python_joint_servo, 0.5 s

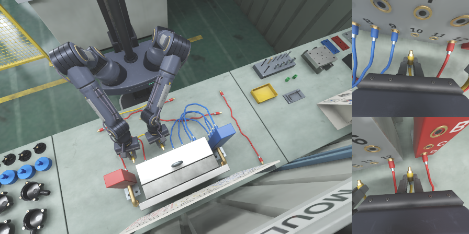R joints -17 42 -16 95 -32 26 36, 586 -186 95, 39 -5 -92, -12 -99 1, 15. L joints -21 59 10 82 -60 44 73, 580 -27 74, 38 3 -92, 8 -100 1, 15. Torso joints 511. Base. Camera 819 -55 1019, -35 16 -92, 39 92 1
right.servo_j([-0.290, 0.739, -0.283, 1.659, -0.560, 0.448, 0.633])
right.gripper.move(0.015)
left.servo_j([-0.368, 1.025, 0.183, 1.428, -1.047, 0.771, 1.271])
left.gripper.move(0.015)
torso.move(0.511)
base.move(0.000, 0.000, 0.000)

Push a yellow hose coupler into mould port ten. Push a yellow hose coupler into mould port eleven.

right.servo_j([-0.220, 0.772, -0.200, 1.622, -0.560, 0.431, 0.513])
right.gripper.move(0.000)
left.servo_j([-0.330, 1.055, 0.204, 1.381, -1.052, 0.752, 1.152])
left.gripper.move(0.000)
